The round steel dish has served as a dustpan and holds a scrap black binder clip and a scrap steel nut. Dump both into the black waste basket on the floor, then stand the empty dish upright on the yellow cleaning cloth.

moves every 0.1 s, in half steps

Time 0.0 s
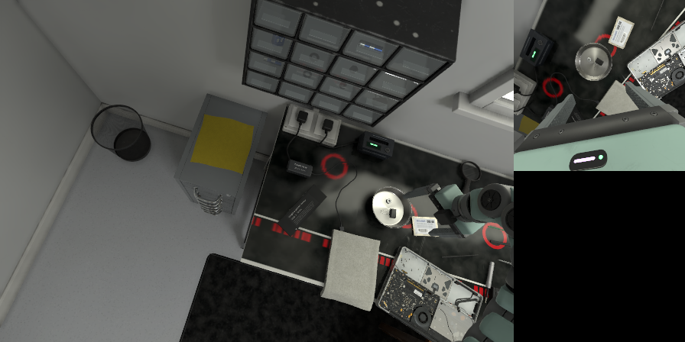C574 R641688270501600504554503416110e633622215

R500500500500500500460
R502508506502498496460
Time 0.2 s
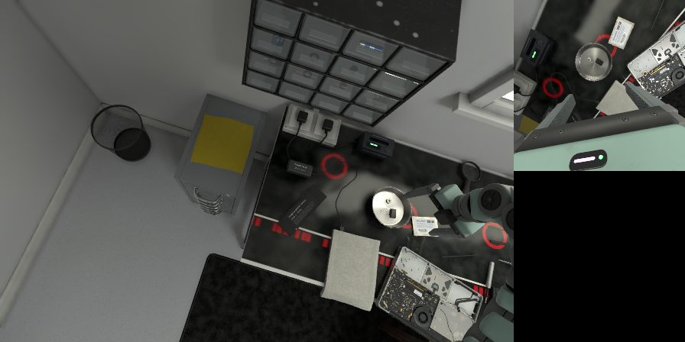C574 R641688271501600504554503416110e633622215

R505520518509498492460
R508536533516496485500
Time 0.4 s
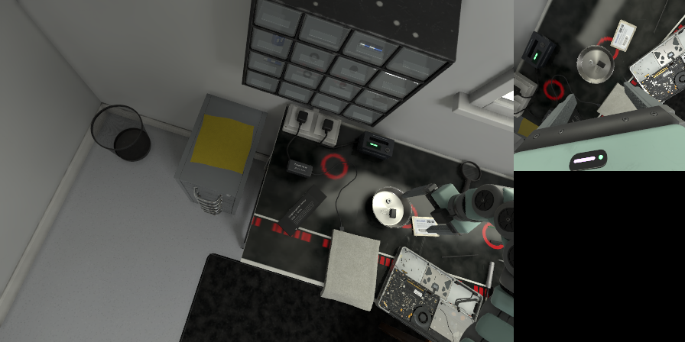C574 R642691273505600507555504416100e632624214

R512548550522492476460e465544483
R508560559529484464460e446570476
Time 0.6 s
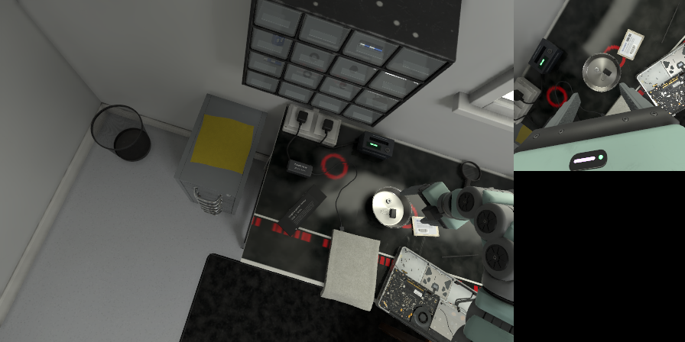C574 R643697278514598515558504419082e628628213

R502570564535480455460e434580462
R485570558535472448460e426582450
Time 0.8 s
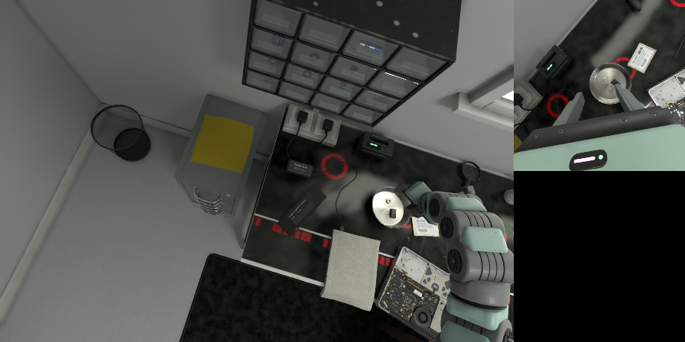C574 R643705285528592528565503424064e622636211

R469562544531466441467e423580445
R449554522523462441500e432568442
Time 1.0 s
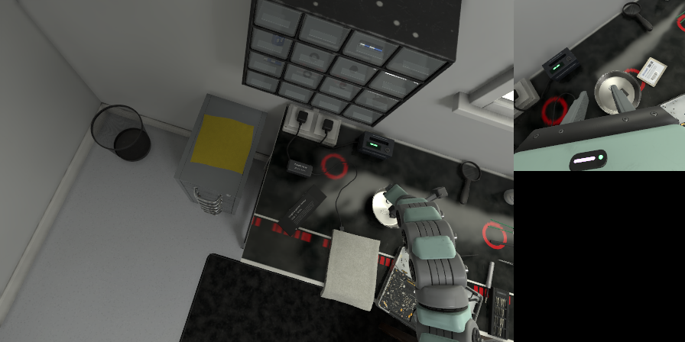C574 R639712289542581540574495433046e614644206

R439546502514460445500e444560444
R444542492507464450500e456554455
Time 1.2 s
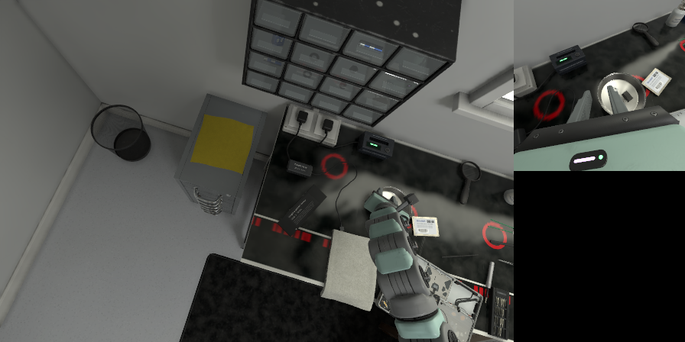C574 R633716289550571549581482444036e608650201

R456544488501470458500e467548469
R479544490497478471500
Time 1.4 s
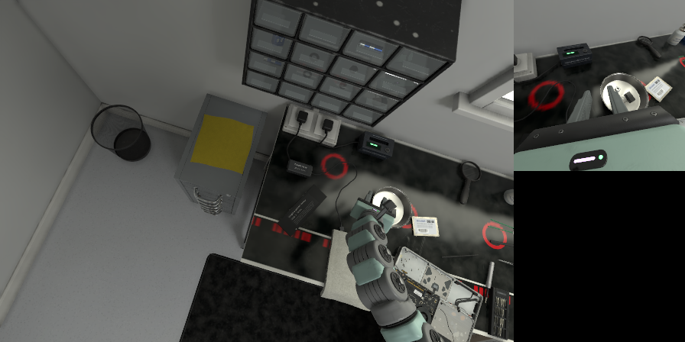C574 R629721288555564554582470452036e604656197

R501538497499488484500
R507526503500496493500
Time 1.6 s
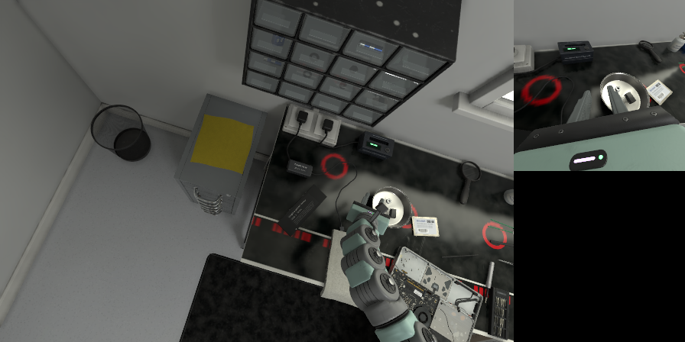C574 R630725287556561556582466455036e603659196

R501512502
hold
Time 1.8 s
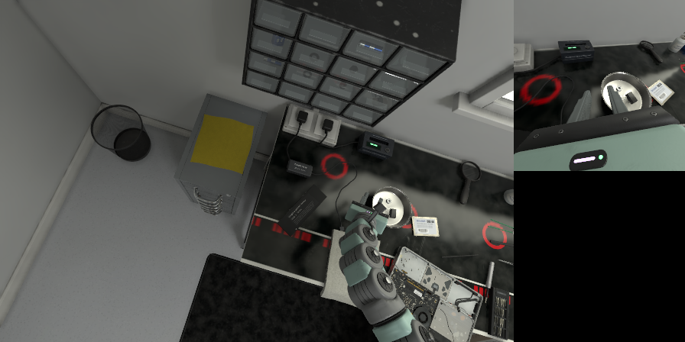C574 R630726288556561556582466455036e602660197

hold
R503502501
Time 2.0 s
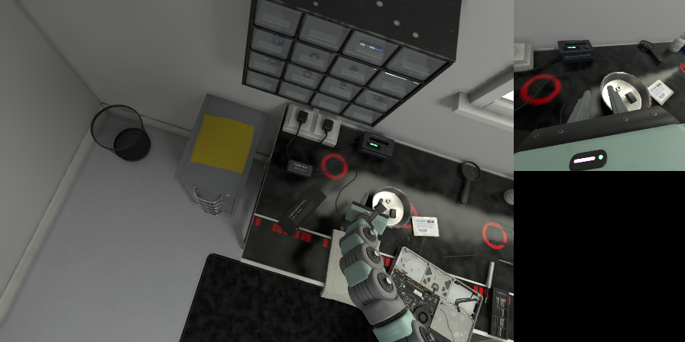C574 R630726288556561556582466455036e602660197

R507508503
R513518506
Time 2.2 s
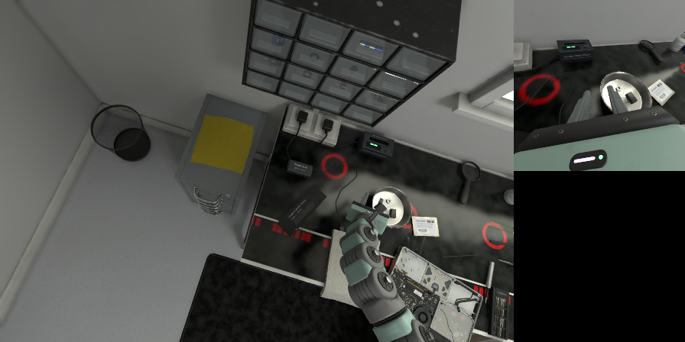C574 R631727288556561556582466455036e602660197

R523528509
R527534511
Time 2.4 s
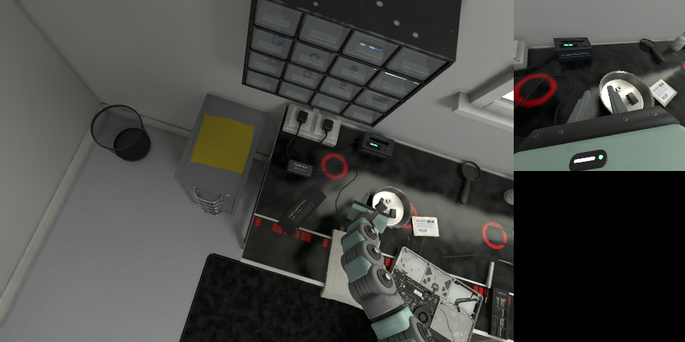C574 R633730289556561556582466454036e602662198

R525536509
R520532508500502500500
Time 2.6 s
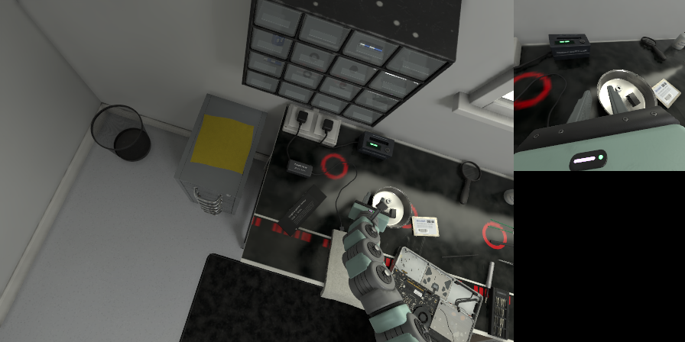C574 R636734290557561556582465454036e602664200

R514526507
R512520507500500500464
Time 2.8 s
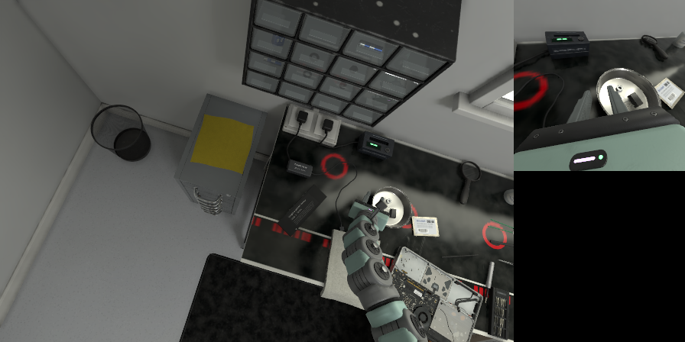C574 R638737291557560556582465454036e601665201

R512518504
R509516503
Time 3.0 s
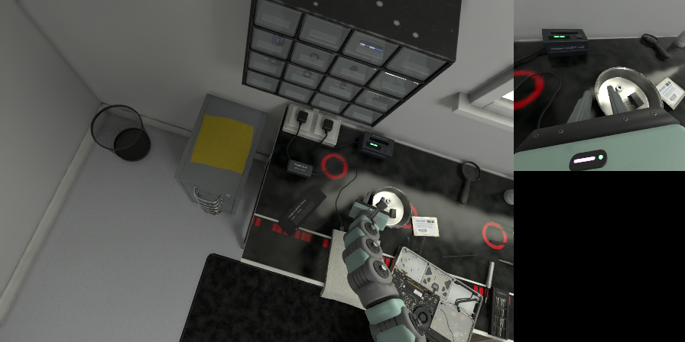C574 R639739291557560555582465454031e601666202

R502510503
hold
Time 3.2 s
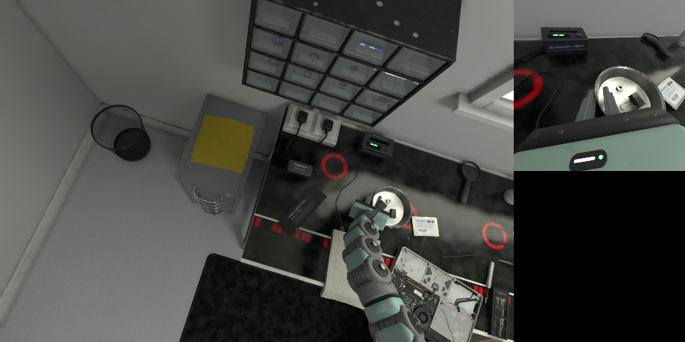C574 R639740291557561556582465454013e600667203

hold
hold
